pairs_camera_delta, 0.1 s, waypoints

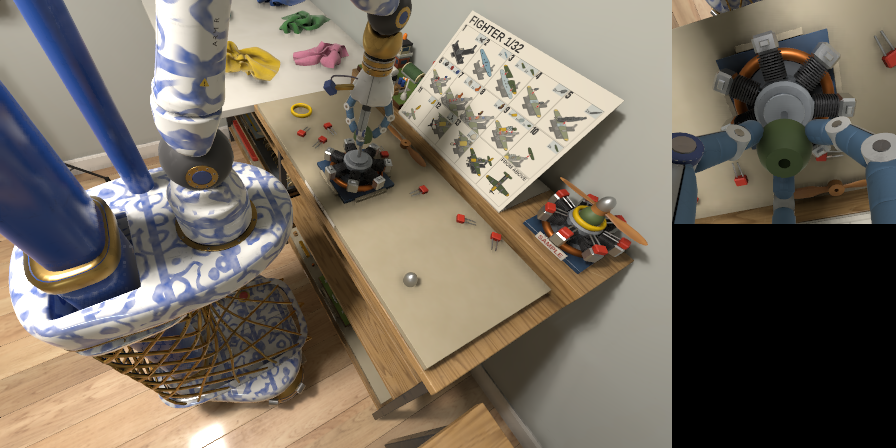R 63 -209 735, -10 60 80, 28 -75 60, 39, tips 0 -26 146, 24 13 146, -24 14 146. Base. Camera 1451, 10 -60 -80

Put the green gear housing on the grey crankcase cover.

position x=-2 y=+11 z=+14 rotation rx=+0.7 ry=-0.2 rz=-0.5 grip=-15 thumb thumb_x=+0 thumb_y=+7 thumb_z=-2 index index_x=-11 index_y=-5 index_z=-4 middle middle_x=+12 middle_y=-6 middle_z=-4 | base forward=+0 left=+0 turn_left=+0.0
